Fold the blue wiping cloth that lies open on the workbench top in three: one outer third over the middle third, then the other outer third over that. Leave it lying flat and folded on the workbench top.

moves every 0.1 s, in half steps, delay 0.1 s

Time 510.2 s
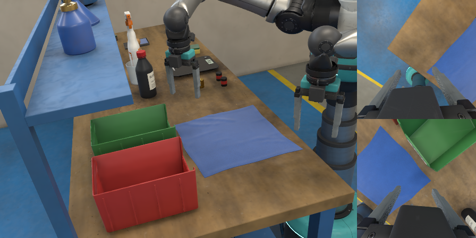C530 R490617494500600500415500553080e521547553 L572624435500600500415500553080e638568422

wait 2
R498500504500502500500
R496498509500506500500
R493496515500508500500
R491496520498512499500
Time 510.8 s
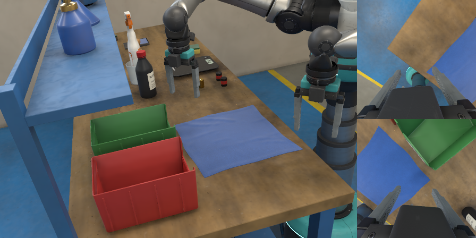C530 R490617495500600500417500555080e521547554 L572624435500600500415500553080e638568422

R490496526498514499500
R489496533498518499500
R489498533498520499500e506510529
R490500535497522496500e506512529
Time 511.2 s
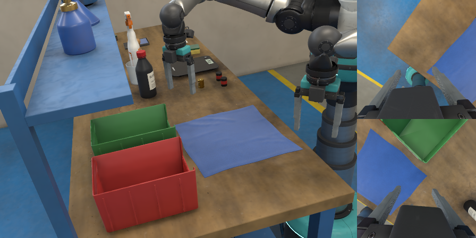C530 R488616501501600498424502565080e521550559 L572624435500600500415500553080e638568422

R492502536497524496500e505518533
R494506537497526496500e504524535
R499512535496526494500
R502516529497526492500
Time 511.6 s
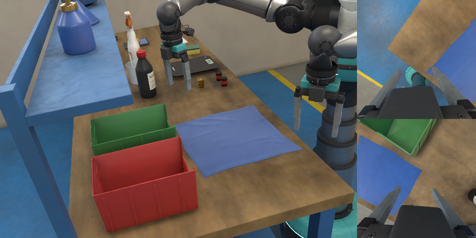C530 R486617509503600495437506577080e522554566 L572624435500600500415500553080e638567422

R505518522496524489500e501538522
R510520516497524488500e498546519
R514524509497522488500e496550514
R516526499499520488500e495548506
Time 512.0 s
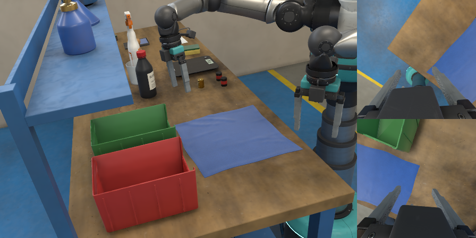C530 R488621513510599491453513587080e523563572 L572624435500600500415500553080e638568422

R520526490499518488500e492550498
R523522480499516488500e491550491
R522520471499514488500e490548484
R524516463501510489500e488542474 Le499498502
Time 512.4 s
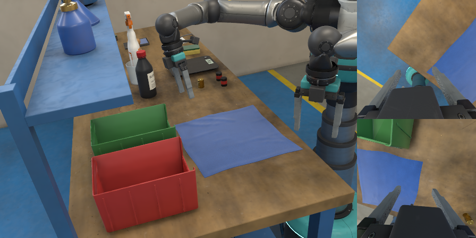C530 R492626510517598488466517592080e521573572 L572624435500600500415500553080e638568422

R525510456502508492500e484538468
R525502450503506495500e485530462
R526498448504504497500e484524457
R523490447504502500500e484516453
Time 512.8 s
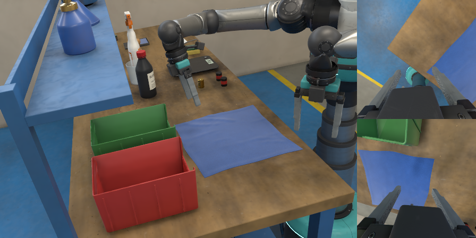C530 R497628501522597488472518594080e518581565 L572624435500600500415500553080e638568422

R522486448505500503500e485510451
R519480449505500504500e487504452
R517476453506500507500e490498451
R514474456507502510500e491492454
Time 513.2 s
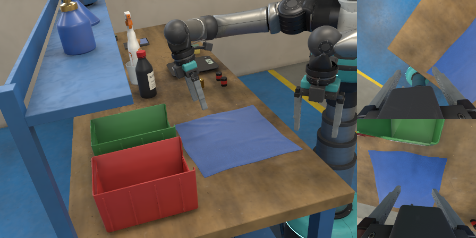C530 R502624489519598492472513595080e515584555 L572624435500600500415500553080e638568422

R513472458507502510500e492486455
R511470463504500511500e493484457
R508468468504500511500e495480467
R508472473504500511500e496480470
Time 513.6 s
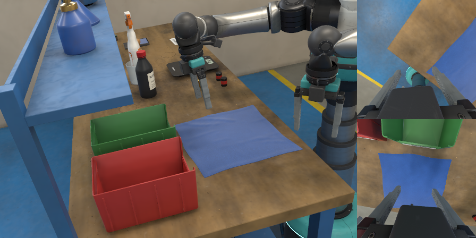C530 R504618480512599496472507596080e513581545 L572624435500600500415500553080e638567422

R506472477504502511500e498482471
R505474480504502511500e498482475
R505478485502502510500e499484479
R502484490503500508500e500488487 Le500502500
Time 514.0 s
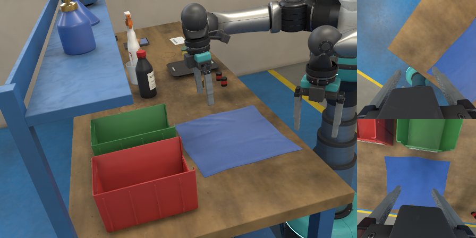C530 R506612476504600499473502596080e513577539 L572624435500600500415500553080e638568422

R502488492502500505500
R500492496
hold
hold
